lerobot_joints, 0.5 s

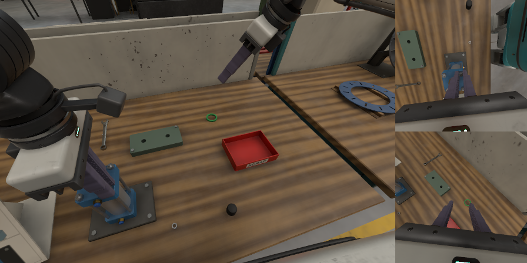R joints 114 51 -99 94 -73 68 -3, 565 -193 261, 35 35 -87, 71 -70 0, 50. L joints 103 41 -83 129 108 -96 6, 312 131 191, -1 0 -100, -99 -12 1, 12. Torso joints 372. Base. Camera 147 -16 499, 66 -14 -74, -20 -98 0
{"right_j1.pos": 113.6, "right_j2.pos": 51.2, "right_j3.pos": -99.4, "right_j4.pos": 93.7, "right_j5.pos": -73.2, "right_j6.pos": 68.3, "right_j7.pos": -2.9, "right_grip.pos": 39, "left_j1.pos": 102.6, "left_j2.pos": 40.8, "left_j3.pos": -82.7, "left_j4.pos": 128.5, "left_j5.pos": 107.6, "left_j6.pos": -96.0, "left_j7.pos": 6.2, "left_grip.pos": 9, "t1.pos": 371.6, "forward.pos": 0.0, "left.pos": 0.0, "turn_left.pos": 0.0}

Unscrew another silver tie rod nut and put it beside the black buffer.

{"right_j1.pos": 113.5, "right_j2.pos": 51.2, "right_j3.pos": -99.4, "right_j4.pos": 93.7, "right_j5.pos": -73.2, "right_j6.pos": 68.2, "right_j7.pos": -3.0, "right_grip.pos": 39, "left_j1.pos": 108.6, "left_j2.pos": 41.3, "left_j3.pos": -89.1, "left_j4.pos": 128.6, "left_j5.pos": 109.3, "left_j6.pos": -91.4, "left_j7.pos": 65.0, "left_grip.pos": 0, "t1.pos": 372.4, "forward.pos": 0.1, "left.pos": 0.0, "turn_left.pos": 0.0}
